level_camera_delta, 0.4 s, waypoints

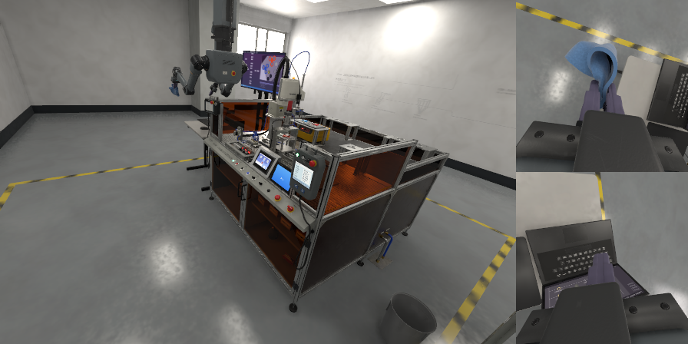R -579 410 2924, -49 86 13, -54 -42 73, 0. L -934 332 2670, -29 90 33, 76 0 64, 11. Base. Camera 777, 4 44 89, 99 -10 0

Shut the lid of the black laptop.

R500501500500501500500 L500500499500501500495 B495458461
